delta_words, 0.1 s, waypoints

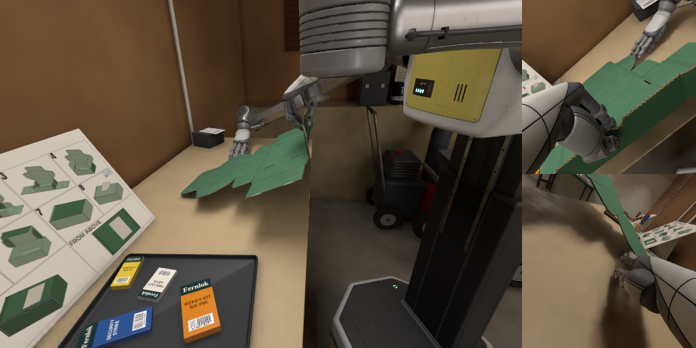R -95 438 1064, -4 98 -22, -18 -22 -96, 39, tips 31 105 101, 29 155 104, 5 166 110, -19 156 105. L 117 187 716, 22 97 -6, 94 -23 -27, 0, tips 17 -41 133, 25 -56 136, 7 -55 135, -11 -54 131. Camera 1263, -2 43 90, 100 4 0

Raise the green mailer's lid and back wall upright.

R down 1 near 10 tipaway 0 open 1t500500500m500500500r500500500 L right 0 tipaway 0 open 1t497482492i498510495m499505498r500502499
